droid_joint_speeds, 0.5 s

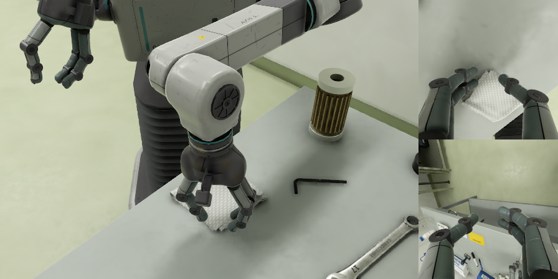R joints 161 40 -108 99 -81 104 95, 576 -210 1082, 35 -35 -87, -61 62 -50, 32, tips 0 -25 146, 12 24 147, -12 24 146. L joints 137 7 -111 61 117 -91 124, 762 62 938, 2 7 -100, -25 -97 -7, 34, tips 0 26 146, 12 -25 147, -12 -25 147. Torso joints 91. Camera 1218 41 1493, -75 1 -66, 2 100 0

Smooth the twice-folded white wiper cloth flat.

[0.00, 0.00, 0.00, 0.00, 0.00, 0.00, 0.00, 0.75, 0.000, 0.000, 0.000, 0.000, 0.000, 0.000, 0.000, 0.000, 0.000, 0.07, 0.02, 0.09, -0.04, 0.03, -0.11, -0.02, 0.53, 0.000, 0.027, 0.000, 0.000, -0.028, 0.000, 0.000, -0.026, 0.001, 0.000]
